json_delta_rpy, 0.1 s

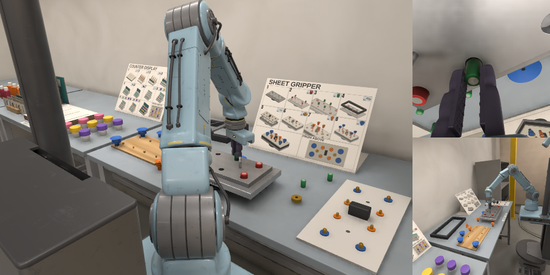R 517 234 945, 1 0 -100, 33 94 1, 15. Base. Camera -245 -325 1370, 69 62 -37, 66 -75 -4

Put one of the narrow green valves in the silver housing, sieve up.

{"arm": {"position": {"x": 0.1, "y": -0.3, "z": -3.6}, "grip": 0.14}}
